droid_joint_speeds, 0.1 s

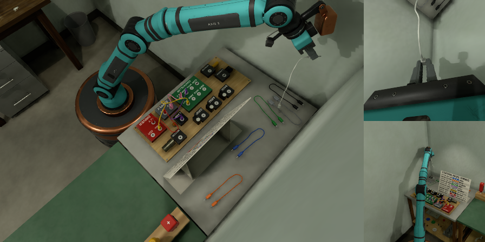R joints -40 31 42 1 63 -21, 828 659 384, 53 47 -71, -81 54 -24, 11. Camera 1059 23 1019, -39 18 -90, 55 84 -7

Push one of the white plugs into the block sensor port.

[-0.06, -0.13, 0.14, -0.08, 0.11, -0.62, 1.00]
